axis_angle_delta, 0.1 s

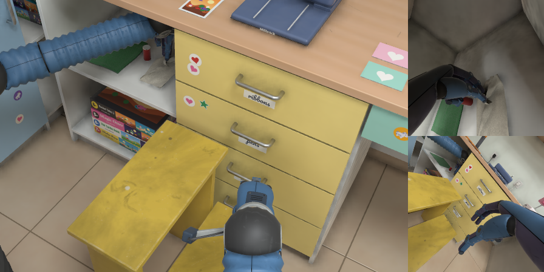R 677 87 638, 9 19 -98, 42 88 21, 65, tips 15 1 143, 24 81 142, 6 81 142, -9 31 71. L 672 855 447, 1 4 -100, -18 -98 -4, 3, tips 15 -35 144, 23 -53 141, 6 -52 141, -9 -33 62. Camera 457 -385 1448, 18 65 -74, 97 -24 3

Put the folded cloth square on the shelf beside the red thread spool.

right position: 0.0 0.0 -0.1; thumb: 0.0 0.0 0.0; index: 0.0 0.0 0.0; middle: 0.0 0.0 0.0; ring: 0.0 0.0 0.0
left position: 0.4 1.7 0.4; rotation: 1.00 -0.08 0.02 2.2; gripper: 0.6; thumb: 0.0 0.5 0.0; index: 0.0 -0.1 0.1; middle: 0.0 -0.2 0.1; ring: 0.0 0.1 0.4
